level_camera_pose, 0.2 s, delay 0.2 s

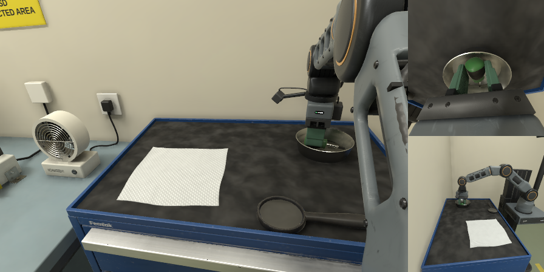R 259 308 543, 0 100 0, 39 0 92, 35. Camera 343, -4 46 89, 100 8 0
R565577386500600500539500592035

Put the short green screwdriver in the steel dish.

R565578386500600500539500592047
